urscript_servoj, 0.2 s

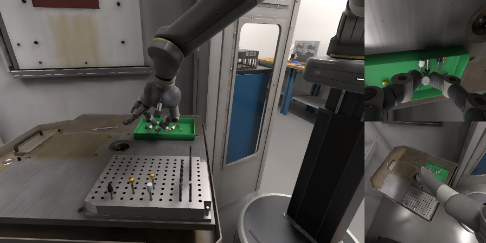R joints -27 67 -55 93 26 44 -15, 641 -234 81, 1 -45 -89, 88 -43 22, 6, tips 0 -16 176, 30 106 172, 0 13 178, -30 97 176. Torso joints 852. Base. Camera 806 362 359, -36 -84 -41, -92 40 0
servoj([-0.4635, 1.1661, -0.9590, 1.6284, 0.4542, 0.7684, -0.2697])
rq_move(245)
set_thumb([0.000, -0.016, 0.176])
set_index([0.030, 0.106, 0.172])
set_middle([0.000, 0.013, 0.178])
set_ring([-0.030, 0.097, 0.176])
set_torso([0.852])
set_base([0.000, 0.000, 0.0000])

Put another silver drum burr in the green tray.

servoj([-0.4982, 1.2414, -0.9960, 1.6554, 0.4434, 0.7209, -0.2052])
rq_move(255)
set_thumb([0.000, -0.007, 0.172])
set_index([0.030, 0.108, 0.170])
set_middle([0.000, -0.001, 0.172])
set_ring([-0.030, 0.098, 0.176])
set_base([0.000, 0.000, 0.0001])
